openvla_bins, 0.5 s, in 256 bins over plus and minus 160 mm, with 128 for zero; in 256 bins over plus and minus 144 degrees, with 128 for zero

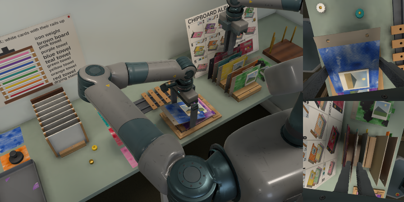R 351 -232 1268, 7 68 73, 51 61 -61, 16. L 137 57 1202, 7 68 73, -50 -61 61, 128. Camera 966, -7 -68 -73

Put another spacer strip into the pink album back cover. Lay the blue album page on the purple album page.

128 128 127 128 128 128 32 84 84 126 128 128 128 255
